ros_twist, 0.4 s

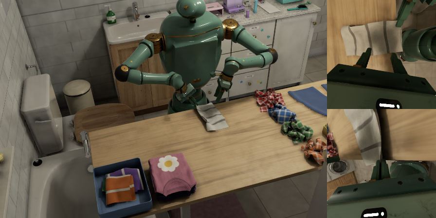R 387 -86 27, 24 53 -82, 6 -85 -53, 3. L 452 20 94, 3 -39 -92, -95 26 -14, 56. Base. Camera 1886 -603 1243, -77 17 -62, 26 96 -7

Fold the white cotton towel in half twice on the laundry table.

right_twist: {linear: {x: 0.000, y: 0.000, z: 0.000}, angular: {x: 0.00, y: 0.00, z: 0.00}}
right_gripper: {position: 0.004}
left_twist: {linear: {x: -0.038, y: 0.026, z: -0.013}, angular: {x: -0.24, y: -0.26, z: -0.62}}
left_gripper: {position: 0.056}
cmd_vel: {linear: {x: 0.000, y: 0.000}, angular: {z: 0.000}}
